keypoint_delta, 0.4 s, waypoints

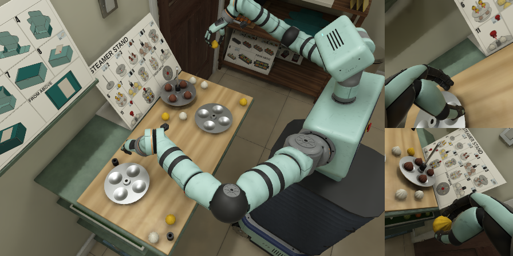R 108 783 1044, 0 100 0, -99 0 -17, 27, tips 12 18 105, 20 57 105, 6 57 106. L -185 856 515, 4 99 16, 97 0 -25, 42, tips 12 -12 104, 20 -67 105, 6 -67 105. Base. Camera 1795, 1 81 59, 100 -1 0

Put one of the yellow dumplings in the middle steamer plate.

R500500500485500498515500503t500513497i499494499m500493498 L460505417505500487500500501t500500500i500500500m500500500 B500500500
